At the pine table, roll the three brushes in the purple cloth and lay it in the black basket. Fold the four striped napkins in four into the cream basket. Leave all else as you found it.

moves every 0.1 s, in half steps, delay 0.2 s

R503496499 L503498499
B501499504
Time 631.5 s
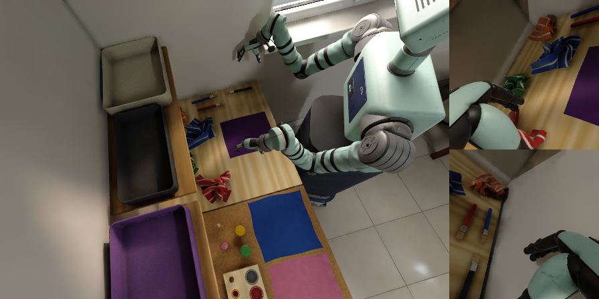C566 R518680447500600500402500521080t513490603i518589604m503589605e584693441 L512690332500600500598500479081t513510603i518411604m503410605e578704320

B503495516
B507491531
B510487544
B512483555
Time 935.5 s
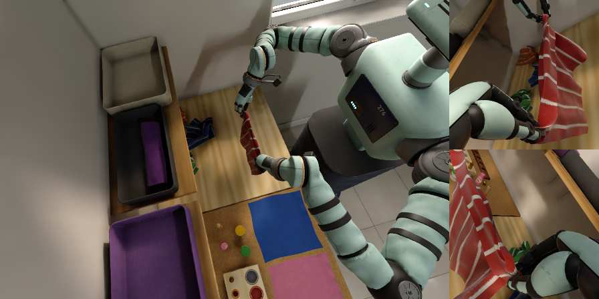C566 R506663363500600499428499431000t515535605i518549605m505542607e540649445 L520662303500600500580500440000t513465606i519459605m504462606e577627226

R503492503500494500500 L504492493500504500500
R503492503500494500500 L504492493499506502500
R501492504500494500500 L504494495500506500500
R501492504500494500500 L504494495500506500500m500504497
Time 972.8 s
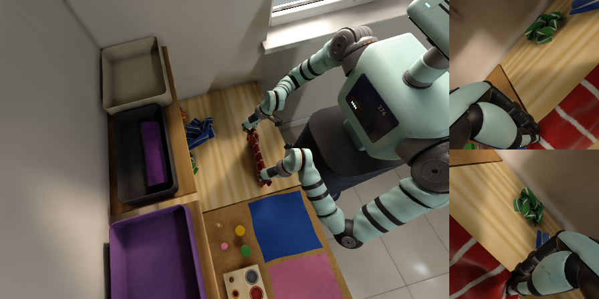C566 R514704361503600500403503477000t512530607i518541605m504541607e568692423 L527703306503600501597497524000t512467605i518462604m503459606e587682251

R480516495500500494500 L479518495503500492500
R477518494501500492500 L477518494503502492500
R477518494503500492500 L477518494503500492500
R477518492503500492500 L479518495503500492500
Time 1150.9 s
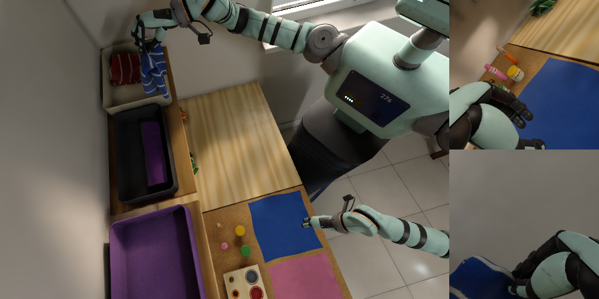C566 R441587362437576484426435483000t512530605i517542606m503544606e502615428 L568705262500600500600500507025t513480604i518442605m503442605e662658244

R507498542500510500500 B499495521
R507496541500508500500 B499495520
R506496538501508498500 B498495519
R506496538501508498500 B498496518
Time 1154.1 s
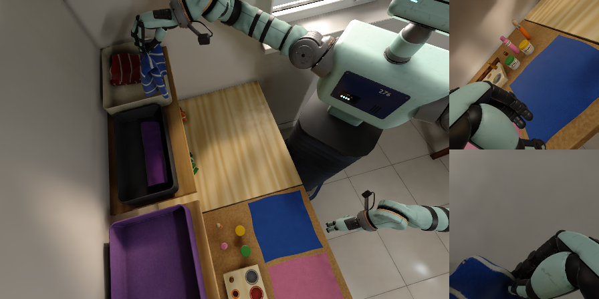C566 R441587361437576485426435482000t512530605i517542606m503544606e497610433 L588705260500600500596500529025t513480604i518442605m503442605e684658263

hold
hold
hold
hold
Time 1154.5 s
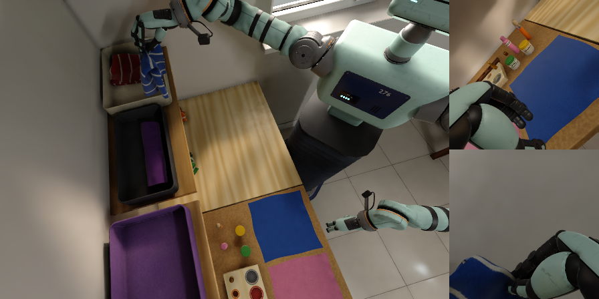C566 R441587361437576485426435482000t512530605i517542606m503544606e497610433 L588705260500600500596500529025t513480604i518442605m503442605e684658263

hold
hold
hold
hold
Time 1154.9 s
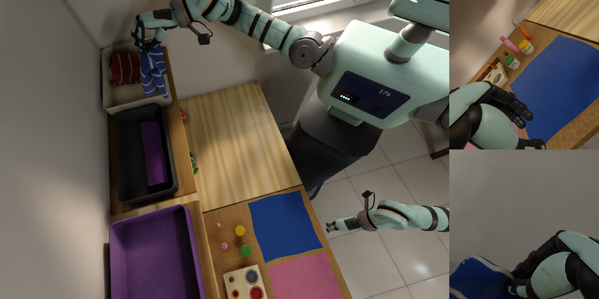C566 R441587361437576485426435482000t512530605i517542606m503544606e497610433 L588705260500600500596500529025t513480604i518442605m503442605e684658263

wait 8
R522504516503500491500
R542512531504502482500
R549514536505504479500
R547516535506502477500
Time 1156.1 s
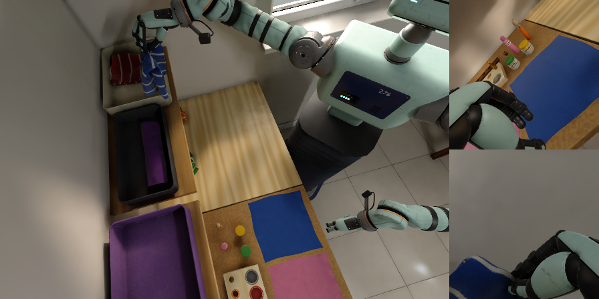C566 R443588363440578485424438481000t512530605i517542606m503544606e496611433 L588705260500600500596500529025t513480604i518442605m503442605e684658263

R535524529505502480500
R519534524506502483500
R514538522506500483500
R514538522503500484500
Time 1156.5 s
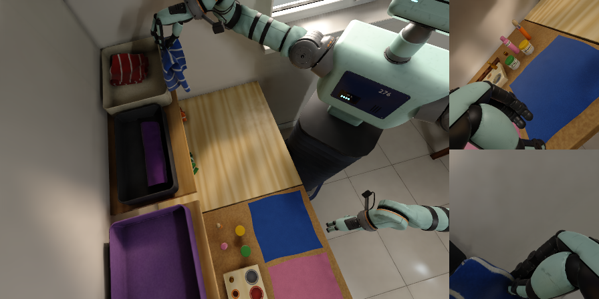C566 R452593370452587488415450481000t512530605i517542606m503544606e496616434 L588705260500600500596500529025t513480604i518442605m503442605e684658263

R514538522503502484500
R514538522505502485500
R505540523504500487500
R495542521502500488500
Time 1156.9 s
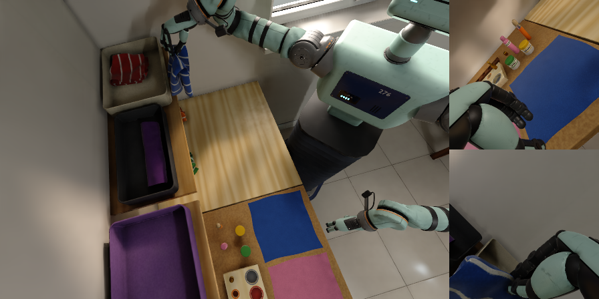C566 R455602374462592491410461480000t512530605i517542606m503544606e496622436 L588705260500600500596500529025t513480604i518442605m503442605e684658263

R489544520502500488500
R487542519504500489500e501538498
R478532516503500492500
R469520511502500494500
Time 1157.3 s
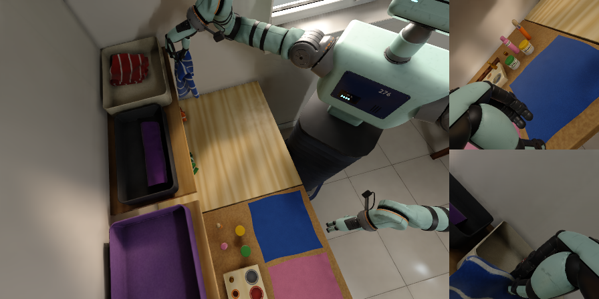C566 R454612379471596493407470479000t512530605i517542606m503544606e497630438 L588705260500600500596500529025t513480604i518442605m503442605e684658263

R466514506502500494500
R465514505
R461508502
R456502498500502500500
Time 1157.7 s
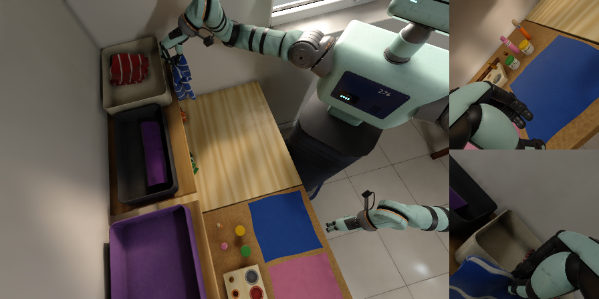C566 R448618381477597495405477478000t512530605i517542606m503544606e496635435 L588705260500600500596500529025t513480604i518442605m503442605e684658263

R455500495
R456500493e487504470
R460502493
R465504492
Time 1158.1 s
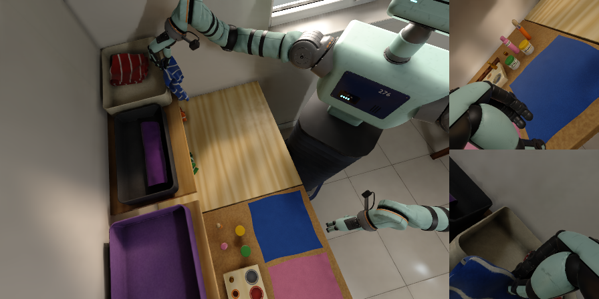C566 R438620381478597495405478479000t512530605i517542606m503544606e494636431 L588705260500600500596500529025t513480604i518442605m503442605e684658263

R467506493
R468504494
R482500496
R496498499
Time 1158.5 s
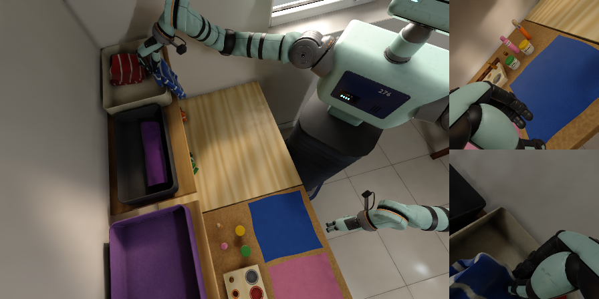C566 R428622379478597495405478479000t512530605i517542606m503544606e492637426 L588705260500600500596500529025t513480604i518442605m503442605e684658263

hold
hold
hold
hold
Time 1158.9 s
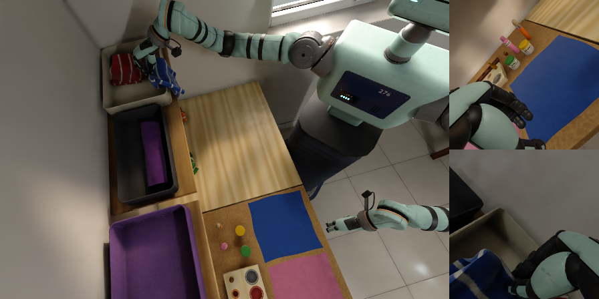C566 R426623378478597495405477479000t512530605i517542606m503544606e491637424 L588705260500600500596500529025t513480604i518442605m503442605e684658263

R504496499
hold
hold
hold
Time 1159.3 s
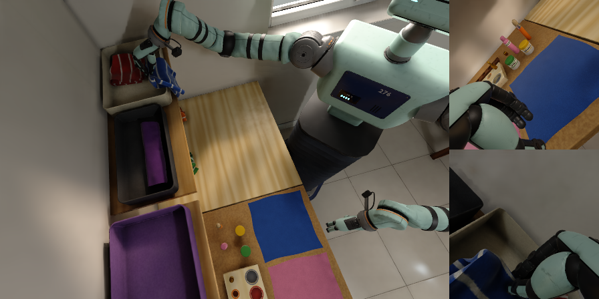C566 R426623378478597495405477479000t512530605i517542606m503544606e492637424 L588705260500600500596500529025t513480604i518442605m503442605e684658263

hold
R489502496
R475510494499500502500
R470512494
R470512494501500504500
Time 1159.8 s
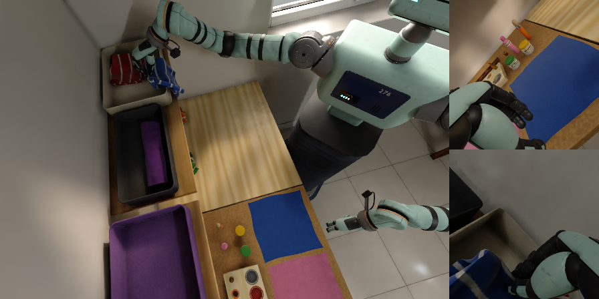C566 R424623378478597495405477479000t512530605i517542606m503544606e491637424 L588705260500600500596500529025t513480604i518442605m503442605e684658263

R475512494
R480512495
R482512496499500504500
R482510496
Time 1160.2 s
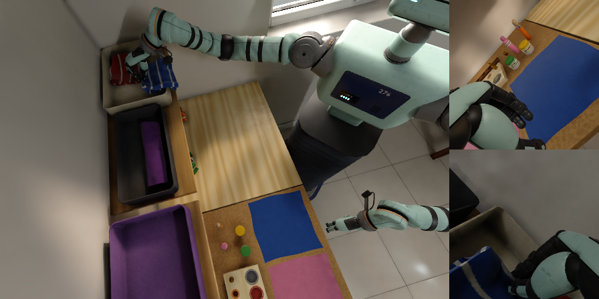C566 R417627376476597495405476479000t512530605i517542606m503544606e490638421 L588705260500600500596500529025t513480604i518442605m503442605e684658263

R482512496
R482512496499500502500
R482508496
R480506495
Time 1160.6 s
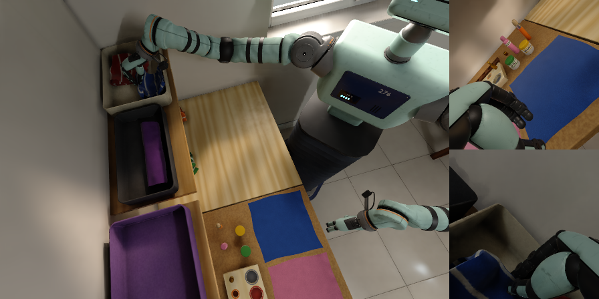C566 R412631375475597495406474479000t512530605i517542606m503544606e490639419 L588705260500600500596500529025t513480604i518442605m503442605e684658263

R480508495499500504500
R480506495
R480506495
R480506495
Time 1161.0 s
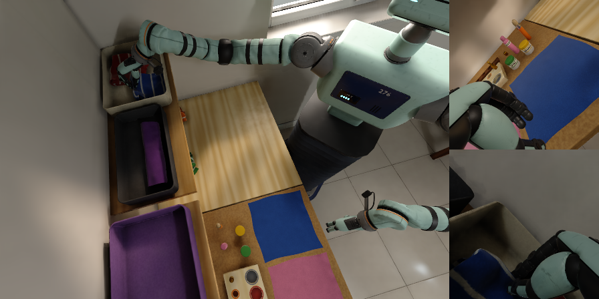C566 R407633374473596494406473479000t512530605i517542606m503544606e489639416 L588705260500600500596500529025t513480604i518442605m503442605e684658263

R477504494
R471504492
R469502492
R471502492
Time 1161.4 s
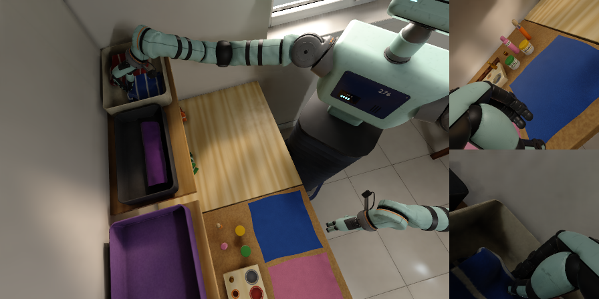C566 R401635373474596494406473479000t512530605i517542606m503544606e488638412 L588705260500600500596500529025t513480604i518442605m503442605e684658263

R484500497
R498496499
hold
R504494501499500502500
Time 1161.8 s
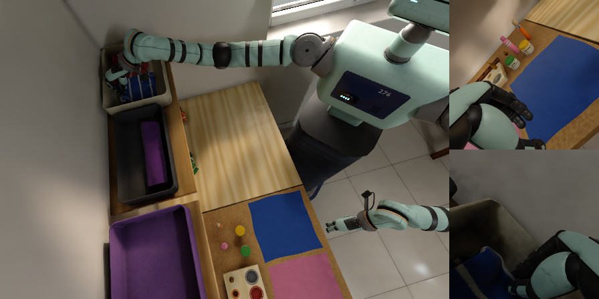C566 R396637371473596494406473479000t512530605i517542606m503544606e487635407 L588705260500600500596500529025t513480604i518442605m503442605e684658263

R504496501
hold
hold
R501500498501500496500
R498504493503500492500
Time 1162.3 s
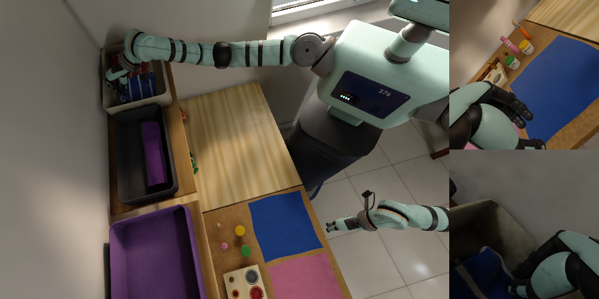C566 R396636371473596494406472479000t512530605i517542606m503544606e487635407 L588705260500600500596500529025t513480604i518442605m503442605e684658263

R499504491503500492500
R498504493503500492500
R501500496
hold
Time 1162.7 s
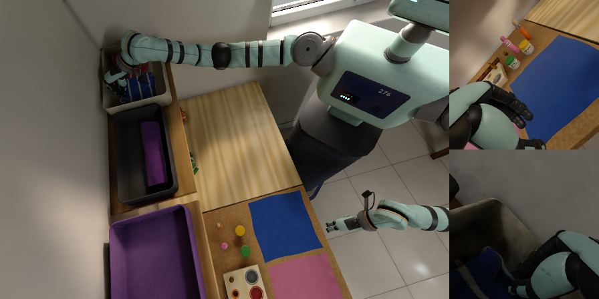C566 R395638370477597495405477478000t512530605i517542606m503544606e486633404 L588705260500600500596500529025t513480604i518442605m503442605e684658263

R504496501
hold
hold
Rt501509497i500497499m500499499
Rt501500498i500507500m500506499
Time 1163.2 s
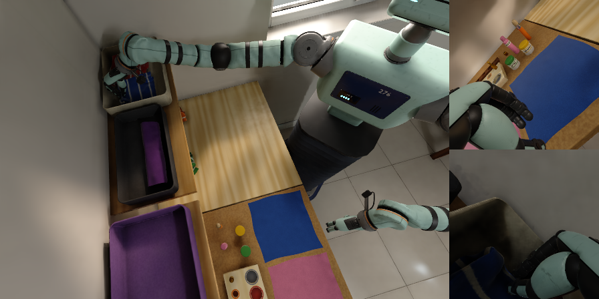C566 R395639370479598496405479478000t512530605i517542606m503544606e486632402 L588705260500600500596500529025t513480604i518442605m503442605e684658263

Rt501493499i500512500m500511500
Rt501492499i500509499m500511499
Rt500492500i500510500
Rt500496500i500505500
hold
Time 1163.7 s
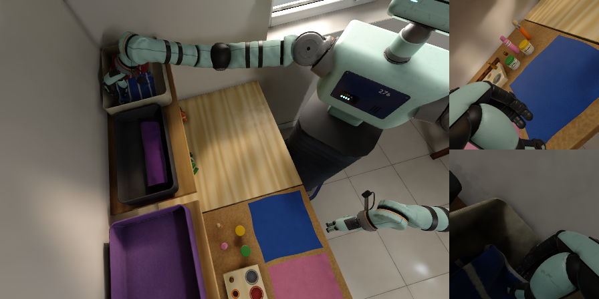C566 R395639369479598496405479478012t513527604i517551605m503553606e486632402 L588705260500600500596500529025t513480604i518442605m503442605e684658263

hold
Rm500501501
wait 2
Rm501500500
R504490501
R506480502499500502500
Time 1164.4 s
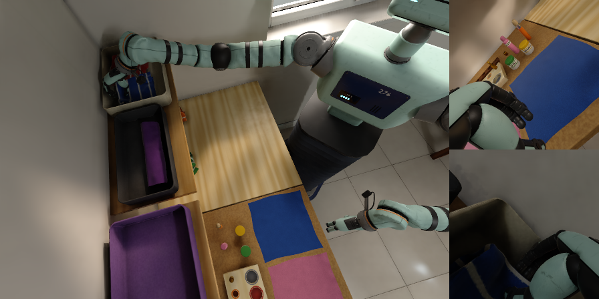C566 R395639370479598496405478478021t513522604i517556605m503556606e486632402 L588705260500600500596500529025t513480604i518442605m503442605e684658263

R506472502499500504500
R506470502498500506500
R511464504m499500500
R519454506499496504500
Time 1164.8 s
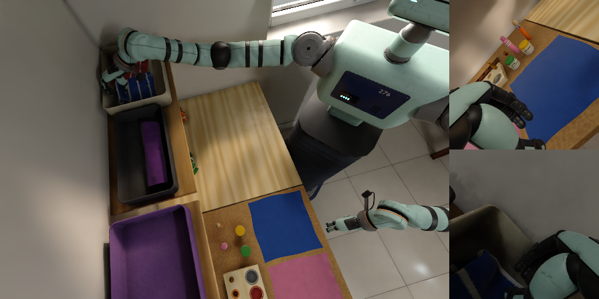C566 R395635370477597495405477479021t513522604i517556605m504556605e486631402 L588705260500600500596500529025t513480604i518442605m503442605e684658263

R523446508
R524444510499496502500
R532452513500496500500
R542464514501496498500
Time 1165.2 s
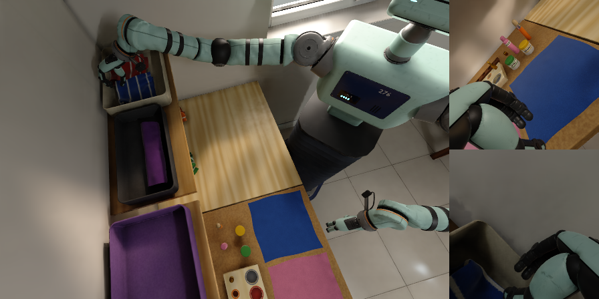C566 R398625371475597494406474477021t513522604i517556605m503556605e486629404 L588705260500600500596500529025t513480604i518442605m503442605e684658263

R549472519501496496500
R552476522502496494500
R550476519502496494500
R550476519
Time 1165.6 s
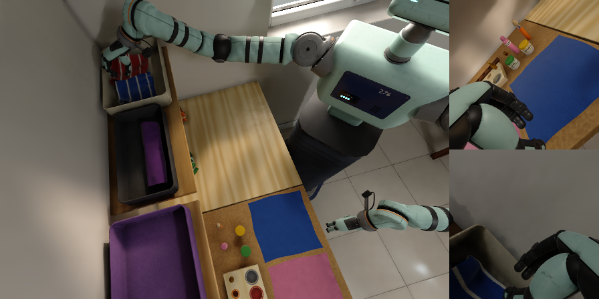C566 R407618374476597493407475474020t513522604i517556605m503556605e486628409 L588705260500600500596500529025t513480604i518442605m503442605e684658263

R557480519502498494500
R566488516503496491500
R571494516502494488500
R572496518502494488500
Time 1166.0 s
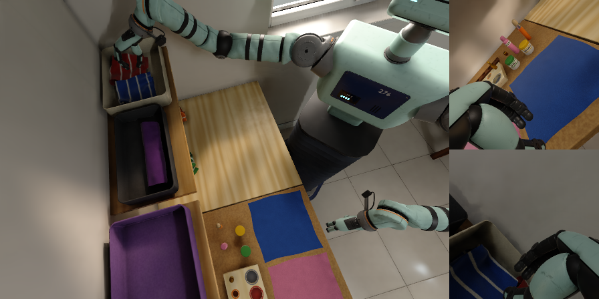C566 R418614378479598494407479471020t513522604i517556605m503556605e488630415 L588705260500600500596500529025t513480604i518442605m503442605e684658263

R556498515503496491500e509506524
R529498508
hold
hold
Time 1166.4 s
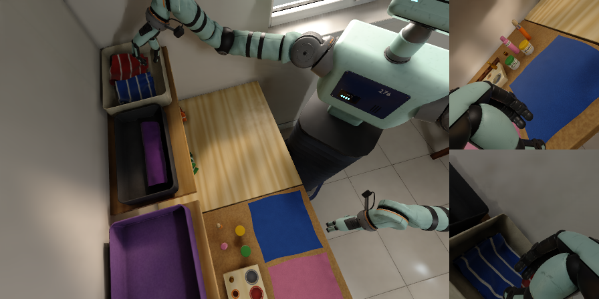C566 R431614382485599495407484468020t513522604i517556605m503556605e490632422 L588705260500600500596500529025t513480604i518442605m503442605e684658263

hold
R534498488499496502500t500498500i500502500m500502500
R565502478499490504500
R575504473499488504500
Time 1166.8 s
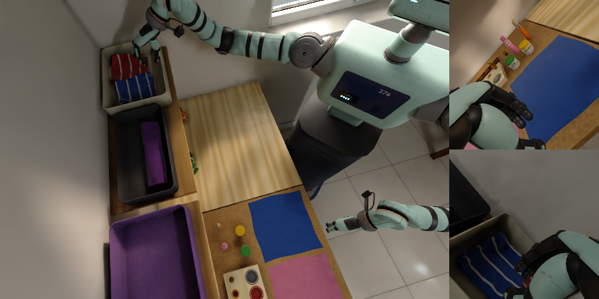C566 R432614381486599495407485468021t513522604i517556605m503556605e490631422 L588705260500600500596500529025t513480604i518442605m503442605e684658263

R574506470497488503500e509514518
R563518471497490501500e507524511
R552534471497490501500
R548540470497490501500
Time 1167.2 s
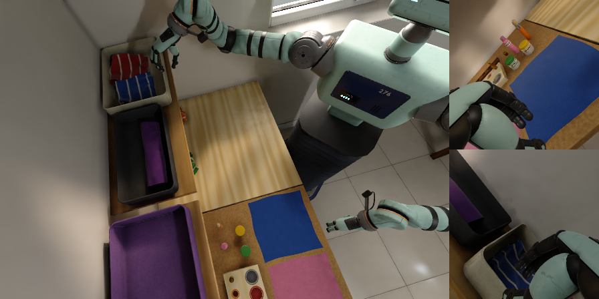C566 R447616375482598493410481460024t513521604i517558605m503558606e492635427 L588705260500600500596500529025t513480604i518442605m503442605e684658263

R548540472497490501500
R549540474497490501500
R547542474500490500500e510540497
R536548474501490498500e510546489
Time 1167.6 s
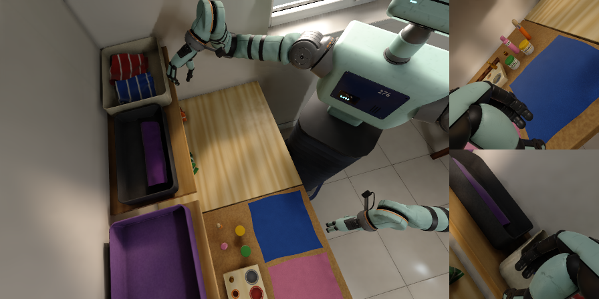C566 R457626368481598490414479454024t513521604i517558605m503558606e494642429 L588705260500600500596500529025t513480604i518442605m503442605e684658263

R525554477501492496500e511552485
R518558477501492496500e514554484
R517560476501492496500e518556485
R518560479501492496500e520556484
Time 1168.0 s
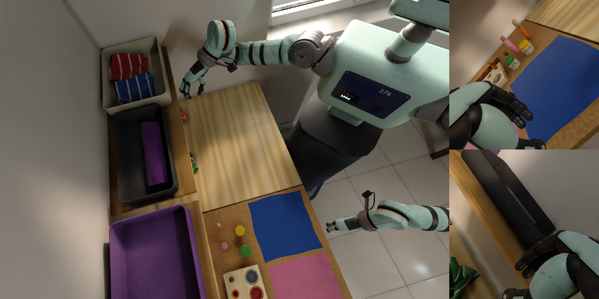C566 R464637363483598490417480449024t513521604i517558605m503558606e497653427 L588705260500600500596500529025t513480604i518442605m503442605e684658263

R518560483501492498500e525560481
R512564483501492498500e531564477
R506568483503492497500e536564474
R503570484503492497500e540558476
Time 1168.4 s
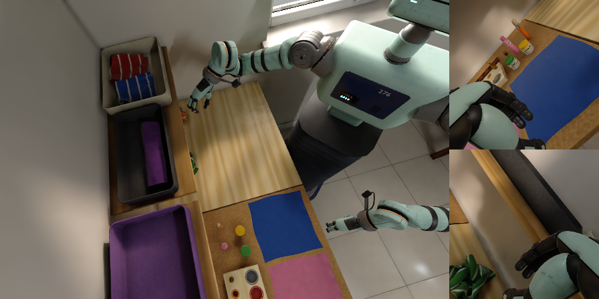C566 R467652358485598489420482443024t513521604i517558605m503558606e502665424 L588705260500600500596500529025t513480604i518442605m503442605e684658263

R503570486503492497500e543554479
R503568486503492497500e542548481
R503568484503492497500e541542486
R503570486503494497500e539536490
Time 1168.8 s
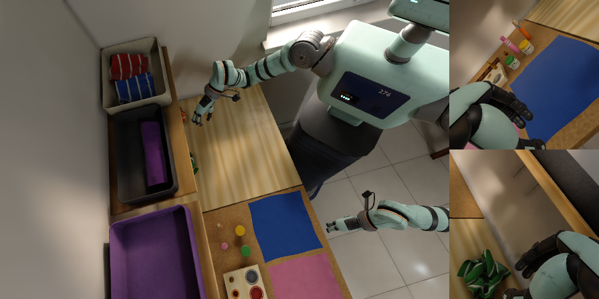C566 R468668354489599491423485438024t513521604i517558605m503558606e511679419 L588705260500600500596500529025t513480604i518442605m503442605e684658263

R499570485503494497500e537532491
R492568480503492497500e530524487
R486568474503490497500
R484568473503490497500
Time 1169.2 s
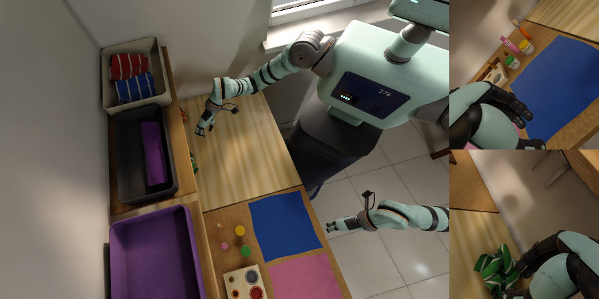C566 R467684350492599493426489434024t513520604i517558605m503558606e519687416 L588705260500600500596500529025t513480604i518442605m503442605e684658263

R484570473504492495500
R481568475504492495500
R479564474503492497500
R473558474503492499500
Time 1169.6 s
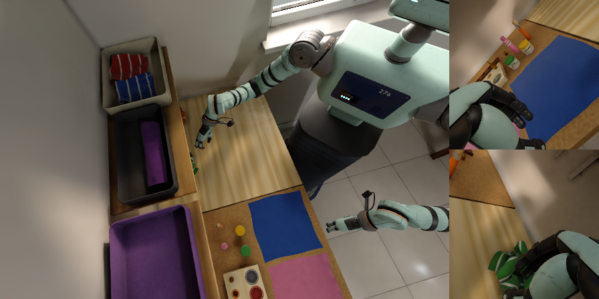C566 R464700344496600496431495428024t513520604i517558605m503558606e523690413 L588705260500600500596500529025t513480604i518442605m503442605e684658263

R465552473503492499500
R460548474503494499500
R464542475501494498500
R477522486
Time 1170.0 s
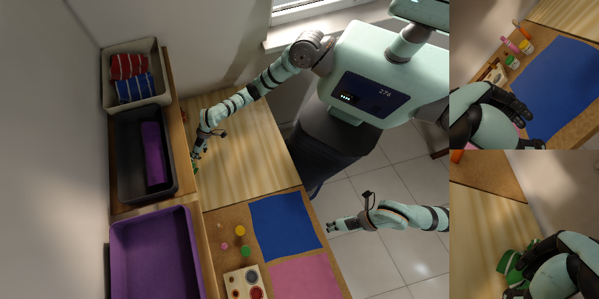C566 R457714338499600499435498424024t513520604i517558605m503558606e521690408 L588705260500600500596500529025t513480604i518442605m503442605e684658263

R492502497500500500500
hold
R502496501
R501500498500498500500
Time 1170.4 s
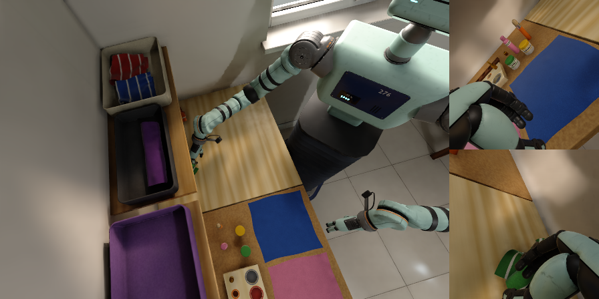C566 R453719336500600500437500422024t513520604i517558605m503558606e518688403 L588705260500600500596500529025t513480604i518442605m503442605e684658263

R490512486500492500500
R479524474499484502500
R475530468499480502500
R476528471500480500500
